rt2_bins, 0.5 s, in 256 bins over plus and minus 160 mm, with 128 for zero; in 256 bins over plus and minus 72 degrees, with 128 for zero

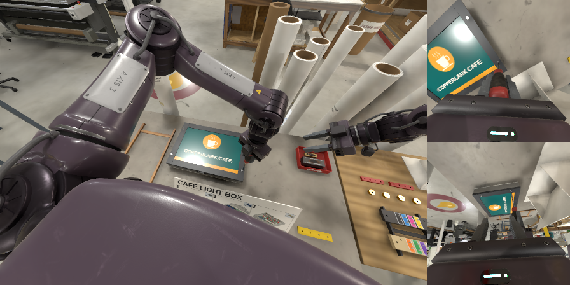R 517 -187 1175, -6 71 -71, -100 -8 1, 47. L 424 -4 1091, 0 0 -100, -49 -87 0, 29. Base. Head 23 57. Camera 122 24 1625, 49 21 -84, 39 -92 0

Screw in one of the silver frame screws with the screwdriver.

0 128 128 128 128 128 128 147 128 128 128 128 128 228 254 128 128 128 128 128
